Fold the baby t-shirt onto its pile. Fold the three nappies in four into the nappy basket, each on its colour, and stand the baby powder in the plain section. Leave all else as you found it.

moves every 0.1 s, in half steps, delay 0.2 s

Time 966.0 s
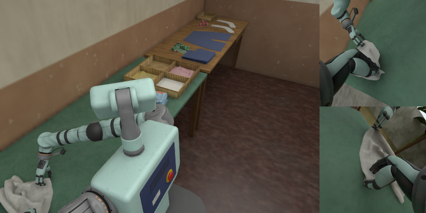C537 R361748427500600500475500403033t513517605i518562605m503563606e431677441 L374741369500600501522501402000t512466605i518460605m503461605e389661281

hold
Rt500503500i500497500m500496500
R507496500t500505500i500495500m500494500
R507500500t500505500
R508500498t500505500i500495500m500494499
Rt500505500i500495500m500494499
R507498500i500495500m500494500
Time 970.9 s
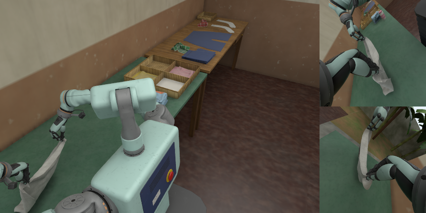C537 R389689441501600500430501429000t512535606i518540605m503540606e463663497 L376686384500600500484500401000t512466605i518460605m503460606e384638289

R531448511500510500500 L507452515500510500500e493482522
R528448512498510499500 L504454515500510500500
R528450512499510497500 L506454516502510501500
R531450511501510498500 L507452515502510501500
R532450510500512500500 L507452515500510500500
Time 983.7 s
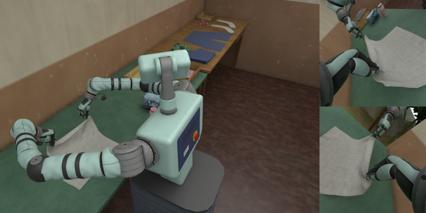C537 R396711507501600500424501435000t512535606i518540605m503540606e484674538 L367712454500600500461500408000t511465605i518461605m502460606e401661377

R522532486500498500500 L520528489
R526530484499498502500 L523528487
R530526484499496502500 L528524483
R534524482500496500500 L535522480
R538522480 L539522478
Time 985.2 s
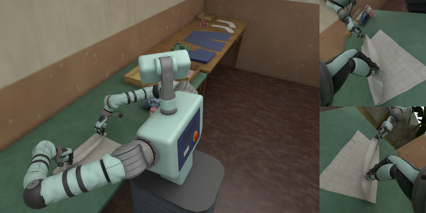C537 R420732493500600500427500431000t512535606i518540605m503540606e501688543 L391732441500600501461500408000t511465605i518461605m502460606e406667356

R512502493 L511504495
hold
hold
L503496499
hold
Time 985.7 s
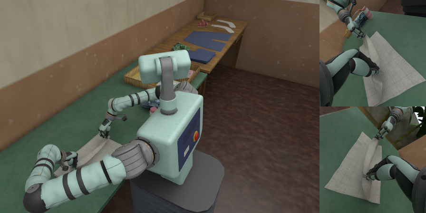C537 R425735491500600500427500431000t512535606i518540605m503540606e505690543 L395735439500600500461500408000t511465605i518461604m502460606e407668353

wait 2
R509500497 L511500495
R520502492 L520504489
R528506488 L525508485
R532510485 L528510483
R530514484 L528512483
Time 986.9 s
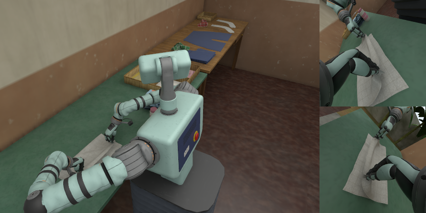C537 R433739487500600500427500431000t512535606i518540605m503540606e510694544 L404739434500600501461500408000t511465605i518461604m502460606e410669347

R509518497 L511520495
R505514496 L507514497502500501500
R504506498 L504506498
R503500499 L503500499
hold
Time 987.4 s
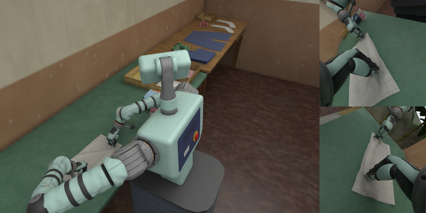C537 R436746485501600500427501431000t512535606i518540605m503540606e513697542 L407746432500600501461501408000t511465605i518461604m502460606e411672347

hold
R499500502 L499500502
R493504503501500503500 L495504504
R493506503 L492506504498500499500
R493504503 L494504505
R497502501 L498500503
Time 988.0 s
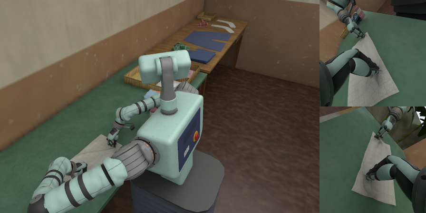C537 R435747485501600500427500431000t512535606i518540605m503540606e513697542 L406747433500600501461501408000t511465605i518461605m502460606e411673347

hold
hold
hold
hold
hold
L501498498
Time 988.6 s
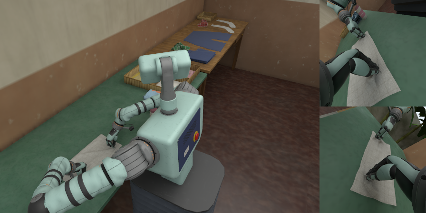C537 R434748486500600500427500431000t512535606i518540605m503540606e512698541 L405748433500600500461501408000t511465605i518461605m502460606e411674348

hold
R503500499 L503500499
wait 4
R503498502t504531486i497483491m501491494 L499500497t505474487i497516492m502508495
R507498505t502512495i499498498m500504498 L497500493t503492496i500499500m501496499
R510498507t501490499i500516501m500516499 L498500489t501511500i500483502m500482501
R509498508t500482499i500520500m500520499 L496498488t501519500i500478501m501479500
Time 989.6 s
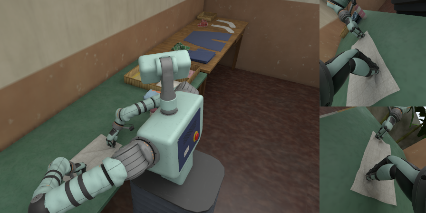C537 R435748486500600500427500431000t512535606i518541605m504540606e512698541 L405748433500600501461501408000t511465605i518461605m502460606e411674348

R509498508t501479499i499519500m500517499 L496498488t502522500i499479500m501483499
R512498508t500483499i499513499m500512500 L498498489t501515500i499486499m502488499
R512496508t500492500i499506500 L498496489t500506500i499494500m501495500
R510496507i500501500m500502500 L498496489i500499500
R508498506 L498498492t500499500
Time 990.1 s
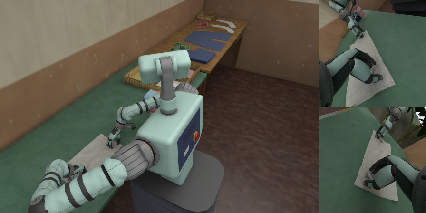C537 R437748488500600500427500431033t513517604i518563605m503562605e515697543 L404748430500600501461501408035t513485604i518437606m504437605e412674346

R505498503 Lm500501500
hold
hold
hold
R503488499 L501486498
R503478499 L501474498
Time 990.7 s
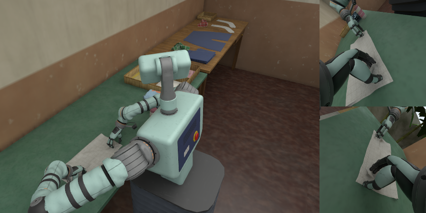C537 R438748489500600500427500431036t513515605i518563605m503563605e517697543 L403748429500600500461501408035t513485604i518437606m504437605e412673345

R502470501500498500500 L500468500
R499466502 L503464499
R496462499499494497500 L504462501502502501500
R492462497498490499500 L505462503
R486464495500490500500 L507464505500502500500
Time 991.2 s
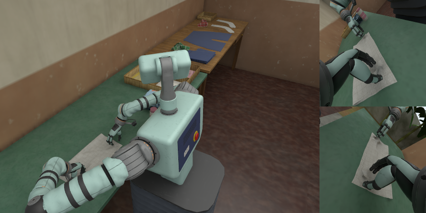C537 R438742490501600500428500430036t513515605i518563605m503563605e516694545 L403741428500600501461501408035t513485604i518437606m504437605e412670344

R480464494500490500500 L510466507
R477462491500490500500 L509468508500502500500
R474464492500492500500 L508472510500504500500
R478472493500494500500 L509478508
R486480493500494500500 L510486507
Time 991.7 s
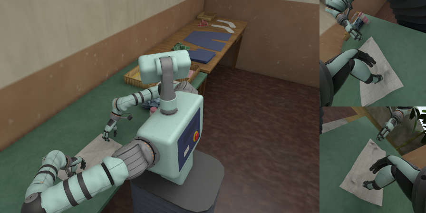C537 R432732488501600500435501424036t513515605i518563605m503563605e508688546 L405733430499600501459501409035t513485604i518437606m504437605e411665343

R493488495 L507492505
hold
hold
L500500500505500496500
L499504502512498493500
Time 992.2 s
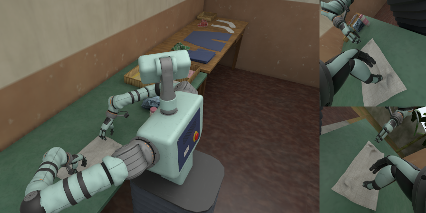C537 R429729487501600500438501422036t513515605i518563605m503563605e503685546 L406730432500600501458501409035t513485604i518437606m504437605e410664344

L498510503516498491500
L496514502520498489500
L496518502522496489500
L501522503522496489500
L503526502516498491500
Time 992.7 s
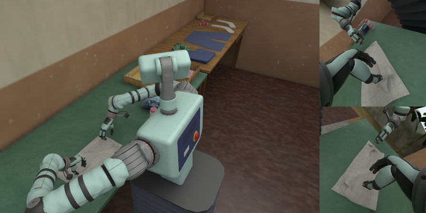C537 R429729487501600500438501422036t513515605i518563605m503563605e503685546 L405733433507599514460516410035t513485604i518437606m504437605e413669342

L503528502508500496500
L503532502504500498500
L503532502e502522511
L503526502
L501518503
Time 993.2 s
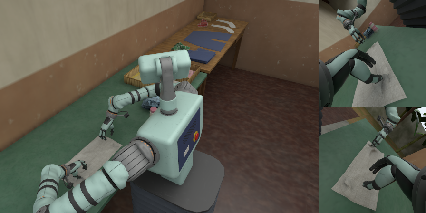C537 R429729487501600500438501422036t513515605i518563605m503563605e503685546 L405742434514596525463528412035t513485604i518437606m504437605e416679341

L502508501
L503500499
hold
hold
hold
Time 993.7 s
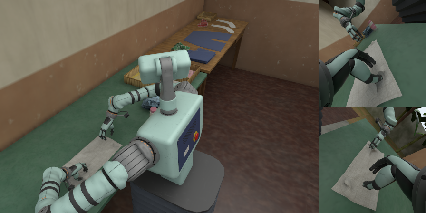C537 R429729487501600500438501422036t513515605i518563605m503563605e503686546 L405746434513596525463528412035t513485604i518437606m504437605e417682343

hold
L503498499
L503500499
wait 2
L502498501
L502500501
hold
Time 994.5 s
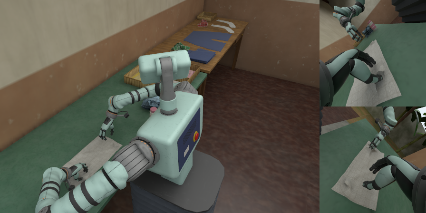C537 R429729487501600500438501422036t513515605i518563605m503563605e503686546 L405746434513596525463528412035t513485604i518437606m504437605e417682343

hold
hold
L501498496
L500498490
L500498486
L500498486
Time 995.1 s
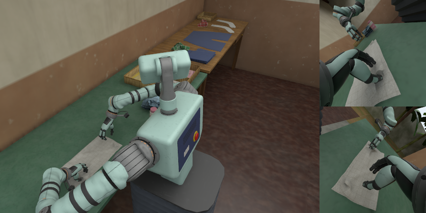C537 R429729487501600500438501422036t513515605i518563605m503563605e503686546 L405747434513596525463528412035t513485604i518437606m504437605e417682343

L497500486
L497500486
L500498486
L500498486
L500500486
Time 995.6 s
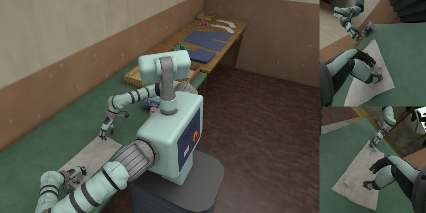C537 R429729487501600500438501422036t513515605i518563605m503563605e503686546 L404747430513596525463528412035t513484604i518437606m504437605e418682341

L499500484
L499500484
L497498486t500503501
L500498490
L502498494
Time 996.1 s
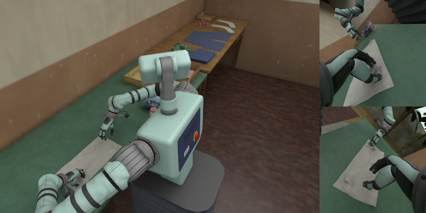C537 R429729487501600500438501422036t513515605i518563605m503563605e503686546 L404747426513596525463528412033t513482604i518437606m504437605e419681338

Lt500504500
hold
Lt500504500
R495498497 L502490501499500502500t500506500i500499500m500499500
R483500493499498502500 L502474501496500502500
R469502486499496502500 L502460501494502505500t500502500
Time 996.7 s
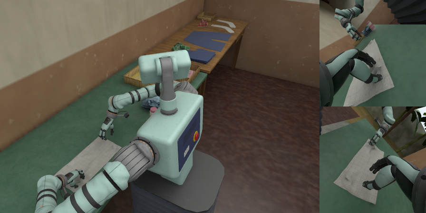C537 R429729487501600500438501422036t513515605i518563605m503563605e503686546 L403747424513596524463528411035t513484604i518437606m504437605e420681337

R459502479499494502500 L503456502491502506500t500499500m500499500
R453500477502492501500 L509462508488502507500t500498500
R451500476502492501500 L518474520488502507500t500498500
R448502474499492502500 L529484532488502507500
R446502473499492502500 L538486540488504507500
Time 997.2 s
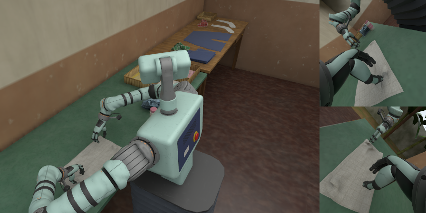C537 R418730482501600500442501418036t513515605i518563605m503563605e494686540 L404738426508598516460518410039t513487605i518436606m504435605e417673337

R448502474501492503500 L542488548488504507500
R449502475501492503500 L545490555488502507500
R451504476502492501500 L545490555491502506500e472496556
R453506477502492501500 L544494552491502506500
R453512480501492503500 L542502548492502504500
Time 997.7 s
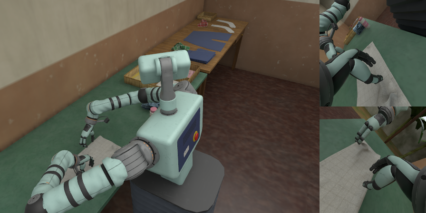C537 R403732475501600500449500414036t513515605i518563605m503563605e481686528 L414736438502600505457505410038t513486605i518436606m504435605e411670346

R450520481501494503500 L541512547
R461532483501496503500 L533526537
R479540488 L520536521
R493540495502498501500 L512538508
R501532498 L505532503
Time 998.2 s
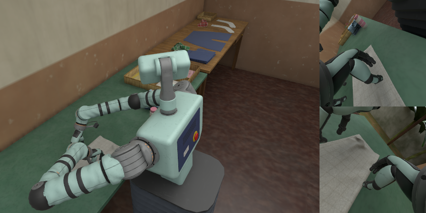C537 R391739469501600500455500411036t513515605i518563605m503563605e469685512 L423741450500600501456501410038t513486605i518436606m504435605e406674359

R503520499 L502520501
L500506500
hold
hold
hold
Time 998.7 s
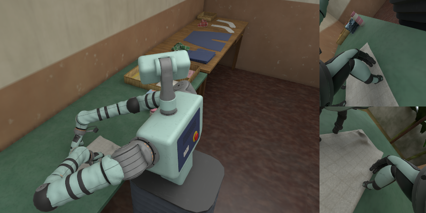C537 R390746469501600500455501411036t513515605i518563605m503563605e468687506 L423747450500600501456501410038t513486605i518436606m504435605e408679361

hold
R508504503 L502498504
R513512506499500502500 L501500506
hold
L501496503
L502496501
hold
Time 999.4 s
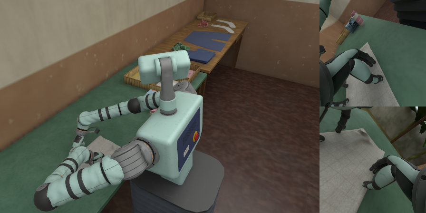C537 R391748470500600500455500411036t513515605i518563605m503563605e469689507 L423748451500600501456501410038t513486605i518436606m504435605e408679362

hold
R504500501 L502500501
R504502501 L502502501
R503502499 L504502501
R503502499 L503502499
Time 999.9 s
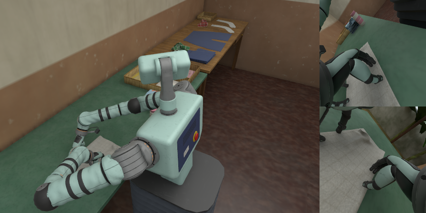C537 R391748470500600500455500411036t513515605i518563605m503563605e469689507 L423748451500600501456501410038t513486605i518436606m504435605e408680362

R504502501 L503502499
R504502501 L503502499
R504502501t500501500 L503504499
hold
R502504501 L502504501497500501500
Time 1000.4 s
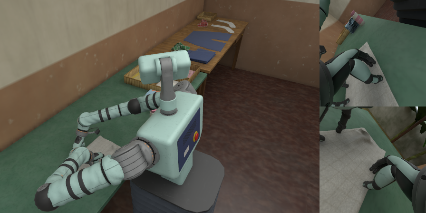C537 R391749469500600500455500411035t513515605i518563605m503563605e469689506 L423749451500600501456501410038t512486605i518436606m504435605e408680362

Li500499500
L501502498
Ri500501500
Lt501499500
Li500499499
R504502501t500504500i500497500m500498501 Lt501497500i500503500m500502500
Rt500506500i500495500m500496501 Lt500495500i500505500m500505500
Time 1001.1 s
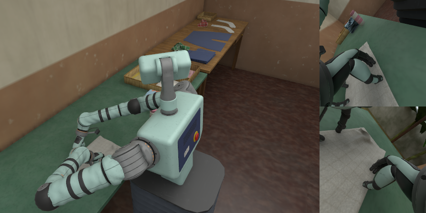C537 R391749470500600500455500411035t513515605i518563605m503563605e469689505 L423749451500600501456500410038t512486604i517436605m504436605e408680362

Rm500496500 Li500504500
Rt500505500i500495500m500495500 Lt500495500i500505500m500505500
Rt500505500i500495500m500495500 L500504500t500495500i500505500m500505500
Rt500505500i500495500m500495500 Lm500505500
Rt500506500i500495500m500495500 L501502498t500495500i500505500m500505500
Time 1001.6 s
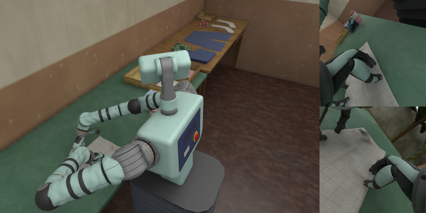C537 R391749470500600500455500411027t512519605i518558605m503558605e469689506 L423749451500600500456500410029t512482605i517441605m504440605e408680362

Rt500506500i500494500m500495500 Lt500495500i500505500m500505500
R503502499t500507500i500494500m500495500 Lt500495500i500505500m500505500
Rt500508500i500494500m500495500 Lt500494500i500505500m500504500
Rt500508499i500493500m500494500 L500504500t501494500i500505500m500505500
Rt501503499i500493500m500494500 Lt501494500i500505500m500505500
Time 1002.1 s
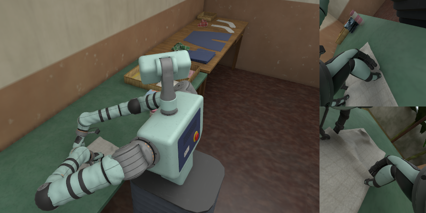C537 R391749470500600500455500411016t512523605i518551606m503551606e469689506 L423749451500600500456500410017t512478605i517447605m504448605e408680362

Ri500493499m500494500 Lt501493499i500505500
R502502501i500492498m500494499 L501502498t500493499i500505500m500505500
Ri500492498m500494500 Lt500493499i500506500m500505500
Rm500494500 Li500507499m500505500
R504502501t500503500i499499500m500500499 Lt501494500i500507499m500506500
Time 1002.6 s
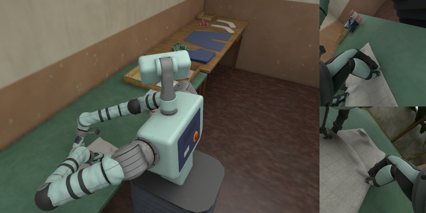C537 R391749469500600500455500411004t513526605i518543605m503543605e469689505 L423749451500600500456500410006t512472605i517453606m504453606e408680362

Rt500509498i499496498m500499498 Li500506498m500506500
Rt501513496i498493497m500498498 Lt501495499i500504499m500502499
Rt501512497i499493497 Lt501488496i499507497m500505497
Lt501484495i499509497m500506497
hold
hold
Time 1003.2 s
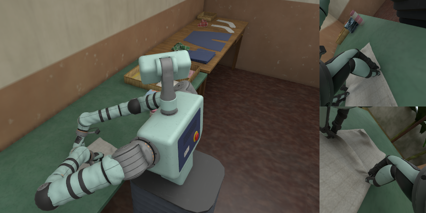C537 R391749469500600500455500411000t513528604i517542605m503541605e469689506 L423749451499600500456500410000t512470605i518458605m503457606e408680362

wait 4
R503492499498500499500t501513495i499491496m501496498 L502494501t502482494i498511495m501506497
R504480498t502522491i498485493m501493496 L502482501t503474489i498517492m501509495
R504466501t503529487i497481490m501491495 L502468501501498498500t505467483i498521488m502511493
R506456502501500498500t503528487i497481490 L503460502i500522488
R507454500t503529486 L504458501
R504456501i497480489m501490494 L504456501500502500500
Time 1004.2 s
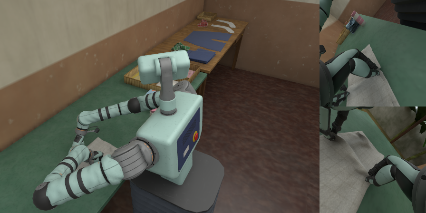C537 R391746469501600500455500411000t513529604i518541605m504541605e470688508 L423745451500600501457501410000t511470605i516458605m501458606e407678362

R503456502 L505456503t504467483
R504456505 L502456504
R505456503 L504456505
R503454502t504529486m502490495 L504456505
R503454502 L504458505500502500500
